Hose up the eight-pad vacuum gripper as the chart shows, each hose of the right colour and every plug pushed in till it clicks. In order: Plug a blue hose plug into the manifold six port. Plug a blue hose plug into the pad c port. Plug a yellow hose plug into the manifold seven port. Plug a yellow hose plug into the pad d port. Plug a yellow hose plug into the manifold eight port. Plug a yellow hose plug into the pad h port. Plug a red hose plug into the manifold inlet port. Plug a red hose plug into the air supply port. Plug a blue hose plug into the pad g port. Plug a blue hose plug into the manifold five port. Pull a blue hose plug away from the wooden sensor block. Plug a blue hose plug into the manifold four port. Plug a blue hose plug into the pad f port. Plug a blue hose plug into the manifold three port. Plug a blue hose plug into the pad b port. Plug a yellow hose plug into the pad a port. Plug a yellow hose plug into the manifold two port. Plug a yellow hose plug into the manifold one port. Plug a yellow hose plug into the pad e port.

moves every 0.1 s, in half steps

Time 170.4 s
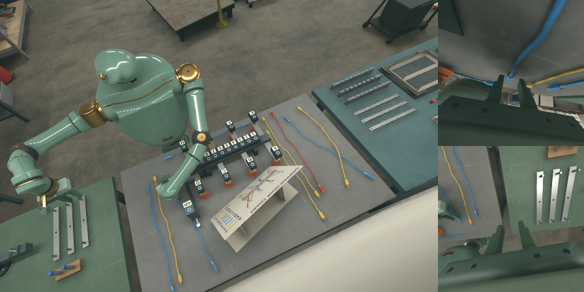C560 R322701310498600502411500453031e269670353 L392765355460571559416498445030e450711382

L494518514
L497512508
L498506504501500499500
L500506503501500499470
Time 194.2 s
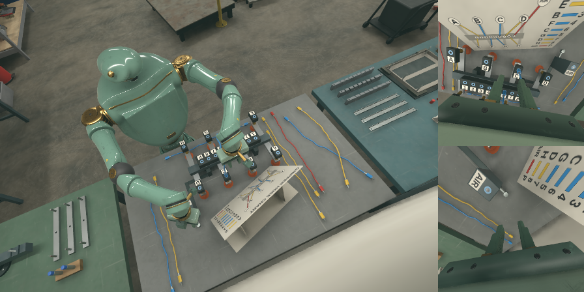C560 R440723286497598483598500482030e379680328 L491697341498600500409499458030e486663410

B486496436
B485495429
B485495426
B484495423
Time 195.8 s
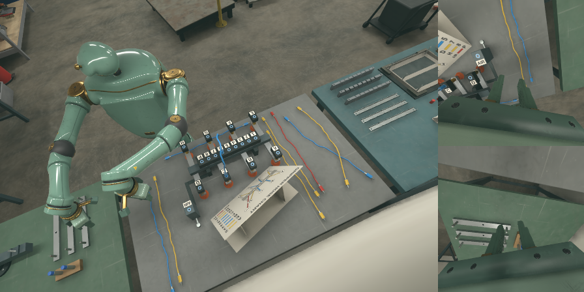C560 R329723291487598487571500430030e302680360 L401697308499600501401499516030e436663367

hold
hold
hold
R502498496497498503500 L488540511499492501500
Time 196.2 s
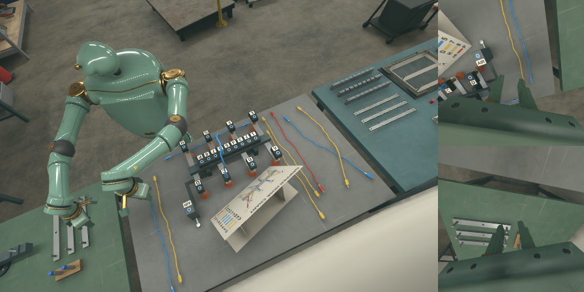C560 R329723291487598487572500430030e302680359 L401698308499600501401499515030e436663367

R502496493496496504500 L475582517497482500500
R506496492496496504500 L471602519497480500500
R507496490493496504500 L468600516499480501500
R507496490493494504500 L467600517499480501500
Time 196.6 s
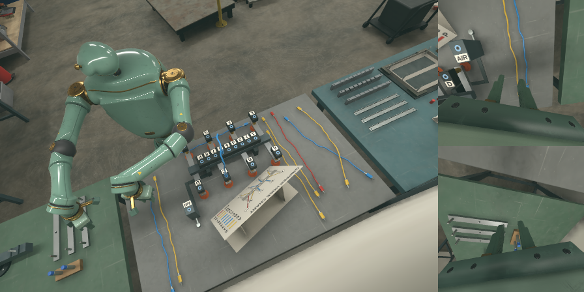C560 R330722289485597483573500432030e304680359 L395717311499600499400499502030e440674367

R505496490494494505500 L467598520497480500500
R506498492496496504500 L465600524499478501500
R506498492496496504500 L463604528501478501500
R505498490494496505500 L462602532507478502500
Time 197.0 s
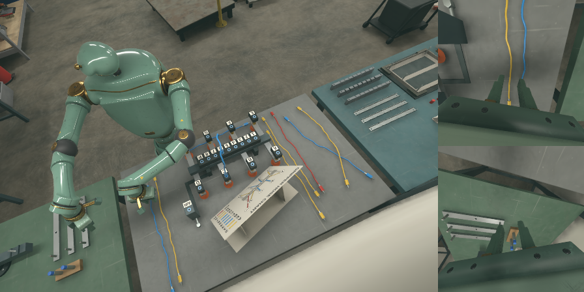C560 R331722286482596479576500435030e306679359 L388740316499600499401499486030e438686367

R505496490494494505500 L467590535514478503500
R506496492493494504500 L473568538522480507500
R503496492493496504500 L480542537527482508500
R503496492494496505500 L486514535531486510500
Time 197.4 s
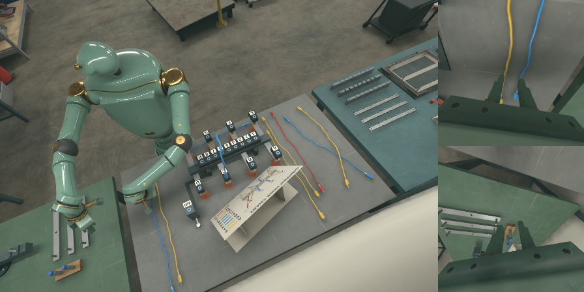C560 R332721284479594473578499438030e307679360 L382755324494599514404499470030e433694368

R503496492496496504500 L494494532535490511500
R505496490494496503500 L500480530535494514500
R506494489493494504500 L502472528535496514500
R506494492494494505500 L502468528535496511500
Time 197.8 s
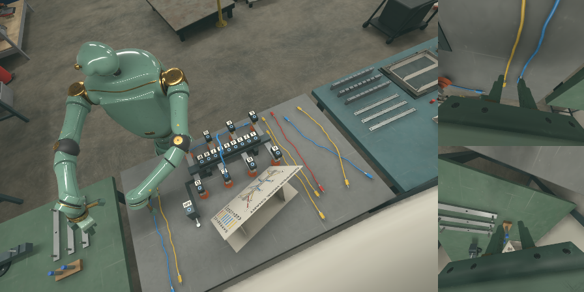C560 R333721281477592468581500441030e309679360 L381751331482590541407498464030e430694368

R506494492494496505500 L502470528535496511500
R506496492493496504500 L503474530535496514500
R505496490493496504500 L501482531535496514500
R503496492494496503500 L497502532528498510500
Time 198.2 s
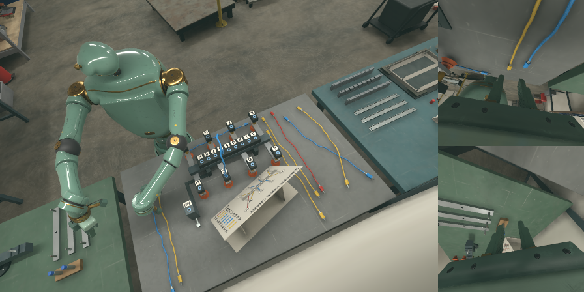C560 R334720279476590464583500444030e310679360 L381747337473576559408498461030e427694368

R503496494497496503500 L493522531517500506500
R503498497 L493528525508500503500
R503498497497498500500 L494524517
L497514508
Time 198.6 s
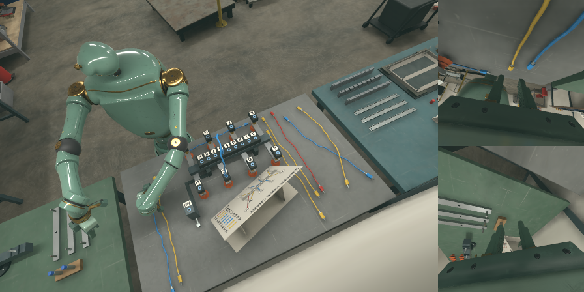C560 R335720278476589461584499445030e311678360 L380752342471570565408499461030e426699369

hold
hold
hold
L489518521
L478540544500502500500
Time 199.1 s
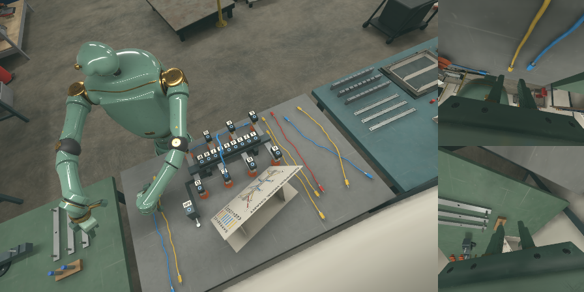C560 R335720278476589461584499445030e311678360 L379754343471570565408499461030e427700369

L477552551
L481550547
L486540535
L493528522
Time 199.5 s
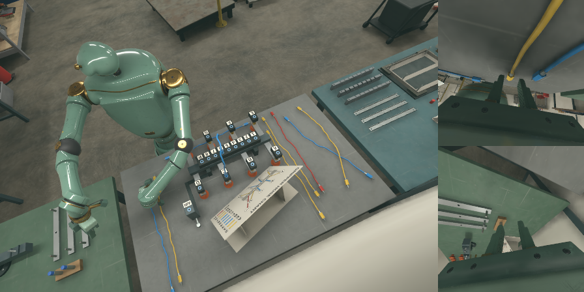C560 R335720278476589461584499445030e311679360 L375764352472570565408499462030e431708373

L497516514
L500510508
hold
hold
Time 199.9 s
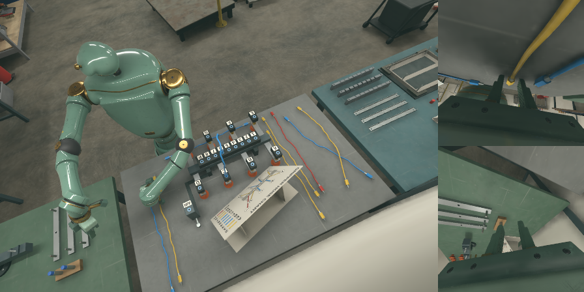C560 R335720278476589461584499445030e311678360 L374767355472570565408499462030e431710373

L500502503500502500470
hold
hold
hold
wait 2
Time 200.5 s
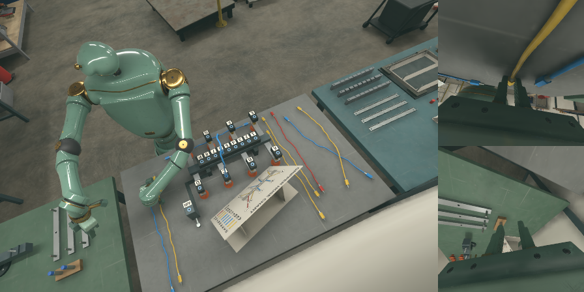C560 R335720278476589461584499445030e311679360 L374767355472570566407499462015e431710373

R493520504497496503500 L499478528489500497500
R483540508494492505500 L497456559478502491500e582490509
R481548512491490505500 L496456582472504490500
R481548512491488505500 L493470593471504489500
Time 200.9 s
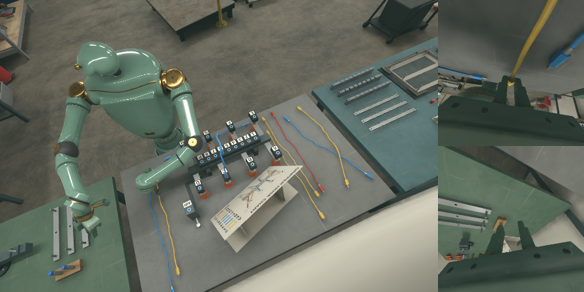C560 R332727279475586456586500450030e302685360 L374761365477580555407498464015e444708375

R481550509491488505500 L492480594469506487500
R483548508491490505500 L492482589468506489500
R487538507493492504500 L494484571473504492500e507490499
R493526507494492503500 L496486549482502495500
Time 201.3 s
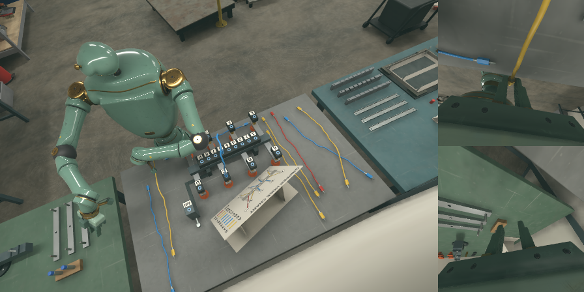C560 R328737280475582449590500456030e294692362 L372757384486592535405498468015e449705376

R497516506 L499492528490502495500
L500498511
L500500503500500500500
hold
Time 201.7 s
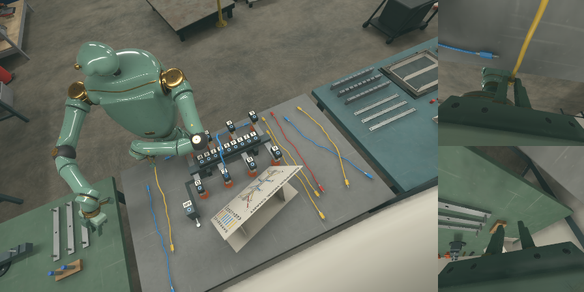C560 R328739281476582448591500458030e292694362 L372756387488594532405498468015e449705375

hold
hold
L497498500
L497498500500502500500 B500500502
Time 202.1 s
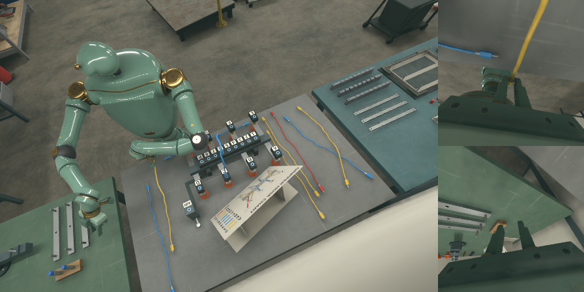C560 R328739281476582448591500458030e292694362 L372756387487594532405498468015e449705375

L496500501 B500500504
L496500501500502500500 B500500506
L494500500500502500500 B500500507
L492498500500504500500 B500500509
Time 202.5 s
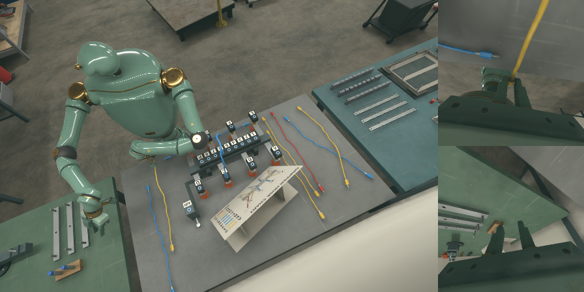C560 R331739280477582447592500460030e293694361 L372756387488594532405498468015e449705376

L489498500500504500500 B500500511
L489500500500504500500 B500499512
L489500500500506500500 B500499513
L486498499499506499500 B500500515
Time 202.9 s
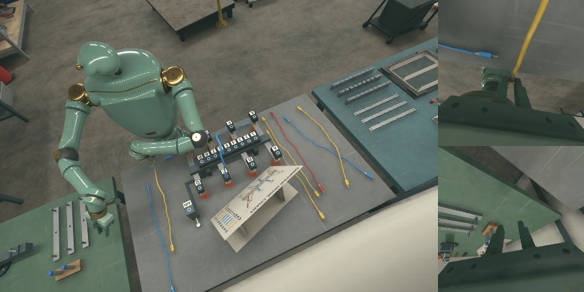C560 R338739279479582446593500464030e297694359 L372756387488594532405498468015e448704378

L486498499497506500500 B500500516
R501498501 L485500498499508501500 B500500517
L482500498500508500500 B499500519
L482498498500508500500 B499499520
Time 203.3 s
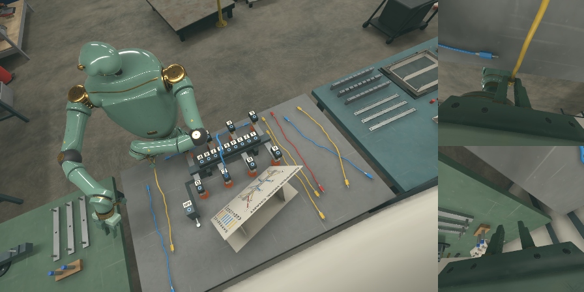C560 R347739278482582445595500469030e302694355 L372756387488594532405499469015e448704381

L482498501500508500500 B500499521
L480500499500508500500 B500500521
L479500498500508500500 B500500522
L479498498499508501500 B500499523
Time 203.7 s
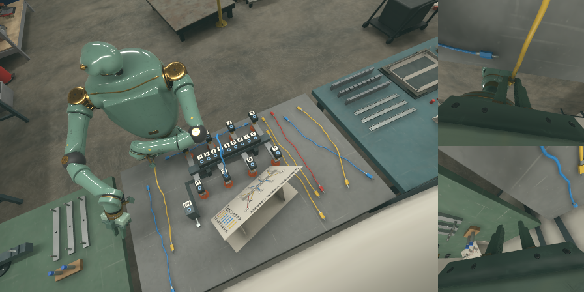C560 R359739278486582444597500475030e308694352 L372756387488594532405498468015e447704385

L477498499499510501500e473506495 B500499524
L477500499500510500500e473508495 B500500524
L477500499500510500500 B500500524
L479498498500510500500 B500500524
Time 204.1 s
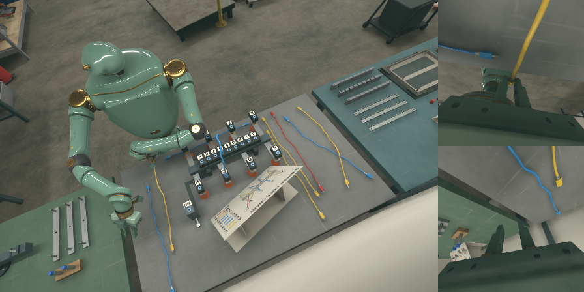C560 R370739278489582443598500481030e316694348 L372757387488594532405498469015e446705389

L477498499500508500500 B500499524
L477498499499508501500 B500499524
L477500499499510501500 B499500524
L479500498500510500500 B499500524
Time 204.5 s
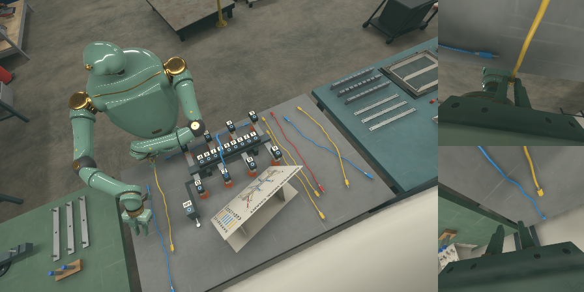C560 R385739279494582443599500490030e324694345 L372757387487594532405498469015e445704394

L479498500499510499500 B500499524
L477498499499510499500 B500499523
L479500498500508500500 B500500522
L480500499500508500500 B500500522
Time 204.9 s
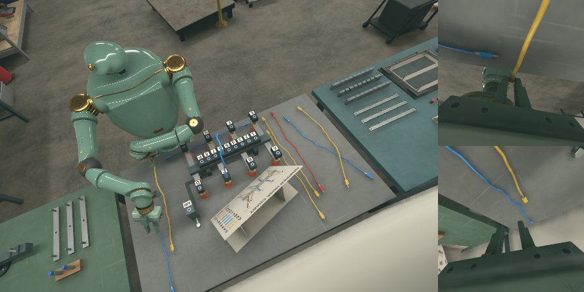C560 R396739281498582442600500496030e331694343 L372756387488594532405498468015e443704397

L483500499500508500500 B500500521
L480498499499508501500 B500500520
L482498498499506501500 B500499518
L483498499500506500500 B500499517
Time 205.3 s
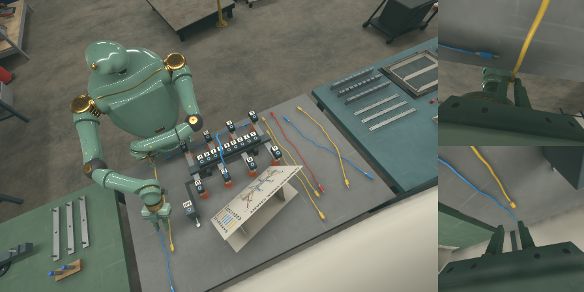C560 R407739283501582442600500502030e338694341 L372756387487594531405498468015e442704401

L486500499500506500500 B500500516
L489500500500506500500e483506499 B500500515
L489500500500506500500 B500500513
L489498500 B500500512
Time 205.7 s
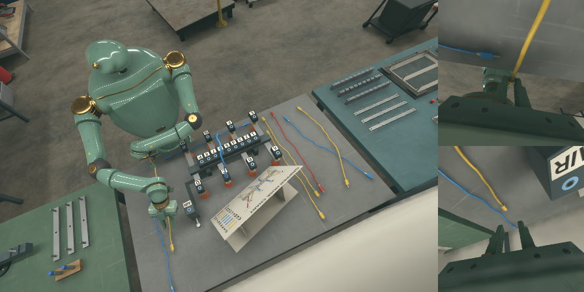C560 R414739286504582442600500507030e343693340 L372756387487594532405498468015e441704404

L489498500499504499500 B500500511
L492500500500504500500 B500499509
L494500500500504500500 B500500507
L494498500 B500500505
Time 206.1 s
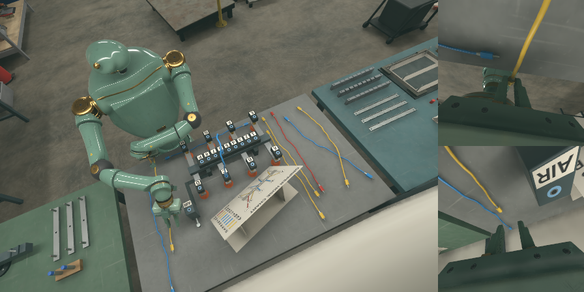C560 R418739287505582443600500509030e347694340 L372756387488594532405498468015e440704405

L496498501 B500500504
hold
hold
hold
R474516489490488498500
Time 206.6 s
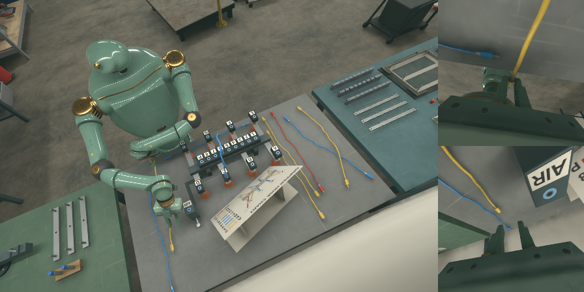C560 R419739287506582443600500510030e347694339 L372756387488594532405498468015e440704406

R447532478482478495500
R434538484479474495500
R439536493479474495500
R465540491486482497500
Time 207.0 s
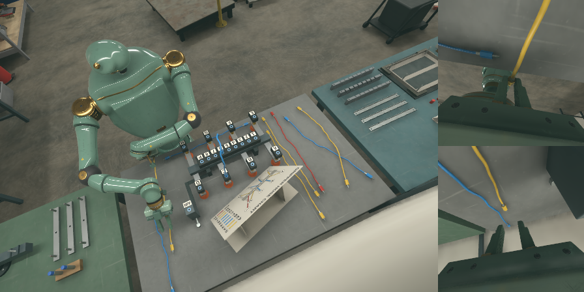C560 R407746284519572433596499527030e327700336 L372756387488594532405498468015e440704406

R488546484493492498500
R501538483
R503526489
R502510496
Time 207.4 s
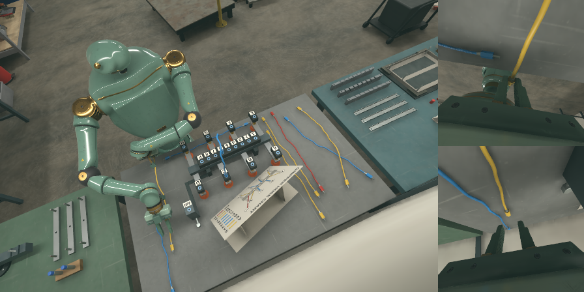C560 R406754280522570432595500531030e325703337 L372756387488594532405498468015e440704406

hold
hold
R500522479
R501546456501502499500
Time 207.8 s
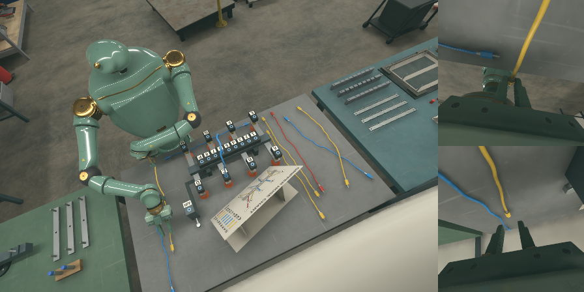C560 R406756278522570432595500531030e327704337 L372756387488594532405498468015e440704406

R506556451
R509552454
R509540465
R507528478
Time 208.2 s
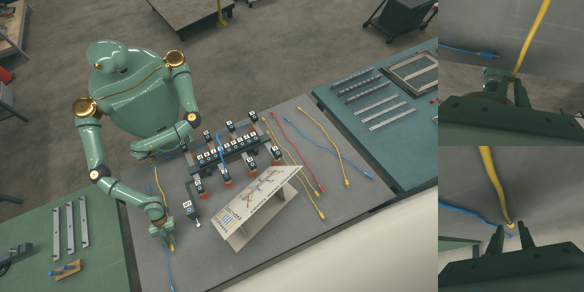C560 R408768268522571433595499530030e336707340 L372756387488594532405498468015e440704406

R505516487
R502510493
hold
hold
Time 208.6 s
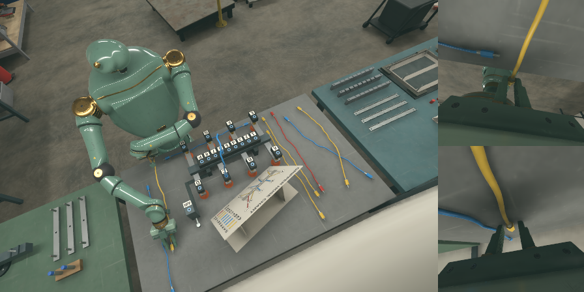C560 R408770267522570432595499530030e339707341 L372756388488594531405498468015e440704406

R502508496500500500470
hold
hold
hold
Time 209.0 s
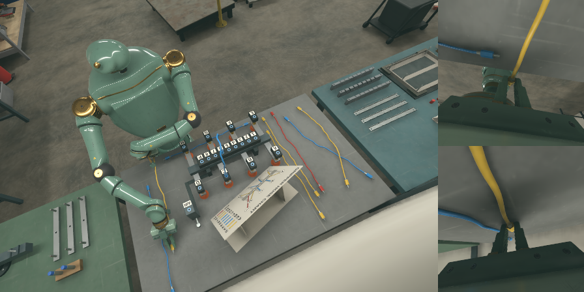C560 R409769267522570432595499530015e339707341 L372756388488594531405498468015e440704406

hold
hold
R501474510507504502500 L519482497492498497500
R503442524517508504500 L536462494483494494500
R510430537524512505500 L543452496480494493500
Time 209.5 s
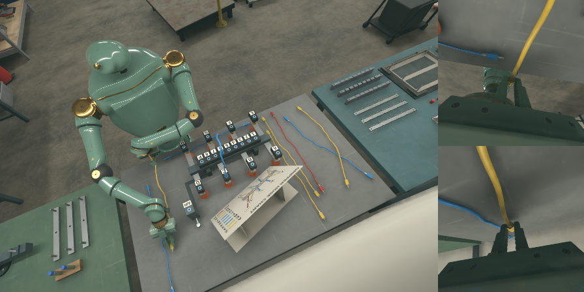C560 R409764269519574435596499527015e338705340 L376753386489596525406498466015e444700406

R515444549528516507500 L541452498480494493500
R516456550531518507500 L543454496481494491500
R516460547534518507500 L544454495481494491500e539458507
R515464549532518506500 L543454493482494492500e536462510
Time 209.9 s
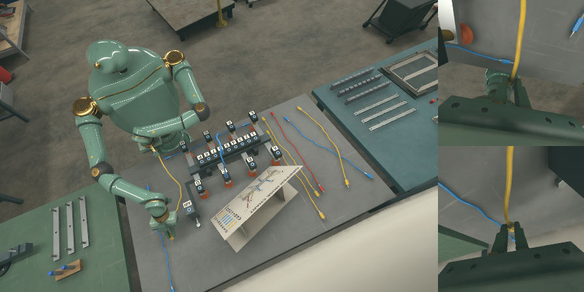C560 R412754279509587451599498515015e344699340 L385742386494599510408498462015e454691407

R513464553532518506500 L544454492482494492500e534458510
R510466553532518503500 L546458491481494491500e532456511
R508468553532518503500 L549462491481494491500e533460516
R509464551531520501500 L550464489482494489500e532464517
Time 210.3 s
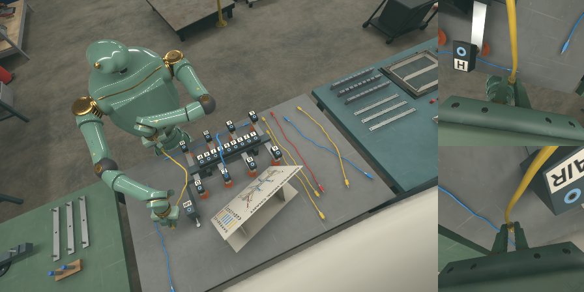C560 R414747291501596472600499501015e351693341 L395733384500600495409498458015e462682410

R511464550531520499500 L551468488482494489500
R509462551531520499500 L554474485482494489500
R506462551531520499500 L557480483482494489500
R503462551531520496500 L562484481482494489500
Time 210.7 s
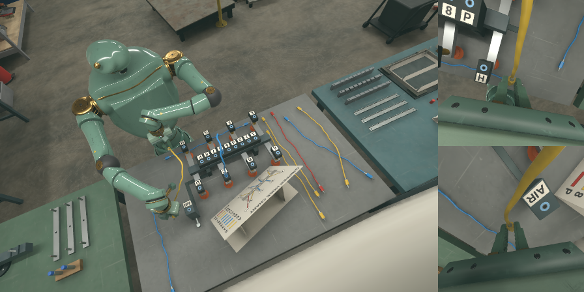C560 R416739301500600494599499486015e356689342 L407727381508598482411499454015e469676415

R503464551530520494500 L565486482479494489500e537498531
R505466547530522494500 L566486480479494489500e535502533
R509468543531522493500 L567486482482494489500e534502534
R517470542530522491500 L569488483484494488500e531504534
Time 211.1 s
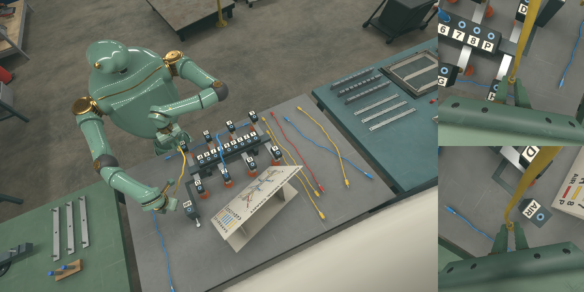C560 R418732312506599516595499470015e355686342 L421725377516593468413498450015e477676422

R521472541527522491500 L567488485484494488500
R525474539526524490500 L566488489482494489500
R528476537525524488500 L564486490483494491500
R531478534523524487500 L565486492485494489500
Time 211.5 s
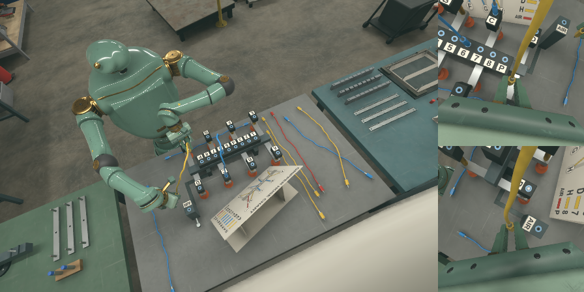C560 R424727320517593533589500454015e355686342 L436722374525587458415499447015e484678431

R534480528523524487500 L567486493484494488500
R540482523522524485500 L567486496484494488500
R544482522521526484500 L565488497485494489500
R546486520521526484500e493512498 L565494497485494489500
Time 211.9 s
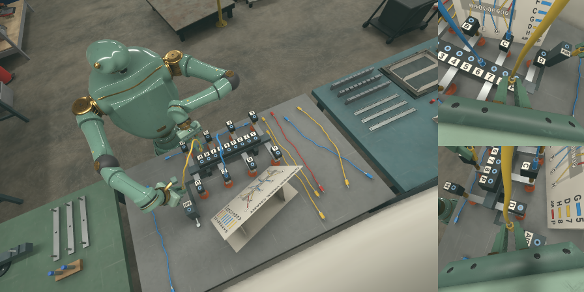C560 R433722326534584543578500438015e355688342 L451720373534579449418499443015e490680441

R546490518518526484500e493516498 L564498496485494489500
R549496518516526482500 L558512495488494490500
R547504519516526482500 L551524497489496491500
R535522514512520486500 L530532500492498494500
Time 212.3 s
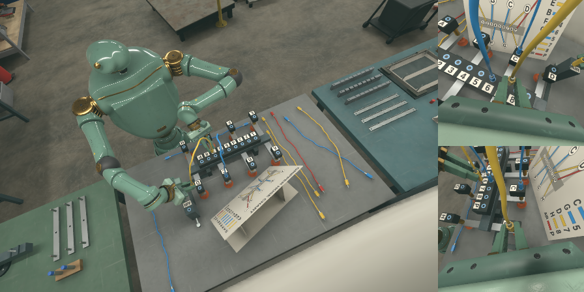C560 R443722329551573545565501424015e354693342 L463722372542572444420499440015e493685449

R521536508506512492500 L510532502
R507538505503504494500 L500526503
R499530501500502497500 L499518501
R497520500 L499510501
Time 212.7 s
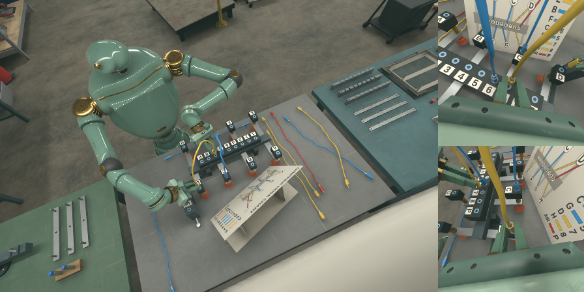C560 R446728330557569544561501421015e353699343 L465728372542570443420499440015e493689451

R500512500 L499504499
L499502499
hold
hold
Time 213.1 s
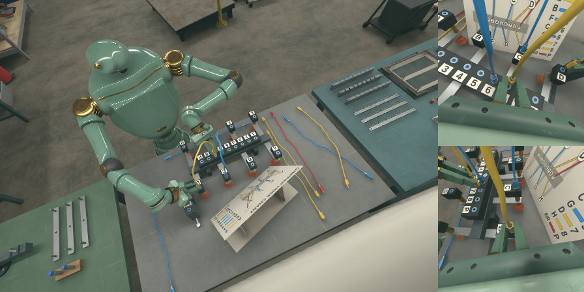C560 R446731330557569544560501420015e353700344 L465729372542570443420499440015e493690451

hold
hold
R500500503 L498504507
R501502504 L495508513
R501504504 L495510510
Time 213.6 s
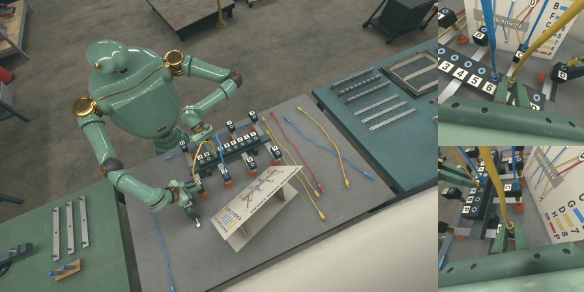C560 R446731331557569544560500420015e353700344 L464730373542570443420499440015e493690452

R500506503 L497510503
R499508501 L497510500
R500510500 L497512500
L499514501
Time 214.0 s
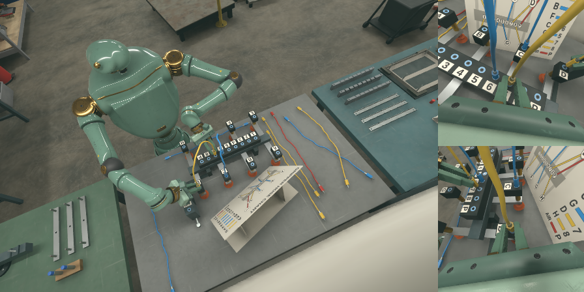C560 R446733331557569544560500420015e353701344 L464731373544569442420500440015e493691452

hold
hold
L497504500
L497496500
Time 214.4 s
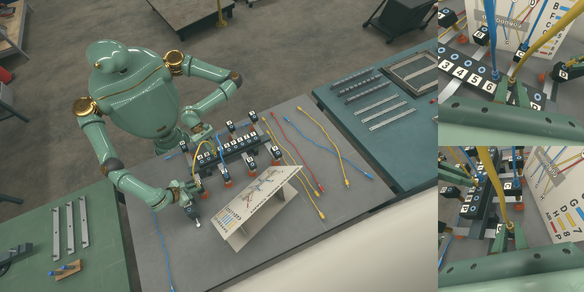C560 R446733331557569544560500420015e353701344 L464731373543569442420500440015e493691452

L499494499
L502496496
L502502496
L499506499
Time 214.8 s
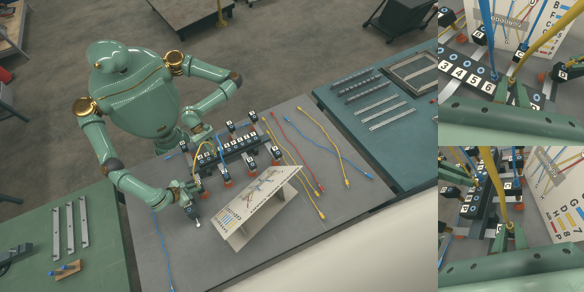C560 R446733331557569544561501420015e353701344 L464731373542570443420499440015e493691451

L499510501
L500512503
hold
hold
hold
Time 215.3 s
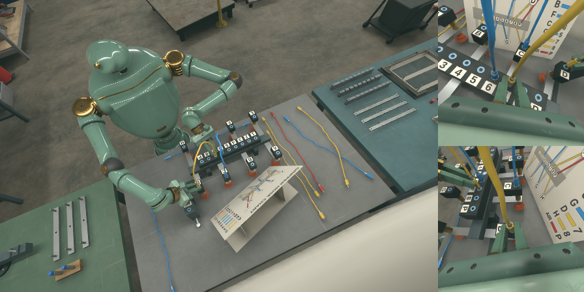C560 R446733331557569544561501420015e353701344 L464732373543569442420499440015e493692452

R499508499 L499512501
R499516499 L499520501
R500524500 L499522501
R500522500 L499524501
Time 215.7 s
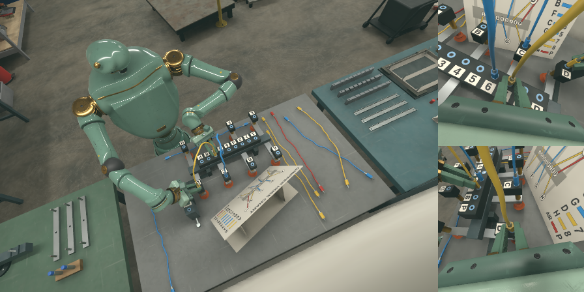C560 R446734331558569544561500420015e353702345 L464733373543569442420499440015e493693452

R501522501 L497524500
R500514500 L499516501
R499504501 L499508501
R499496501 L499502501
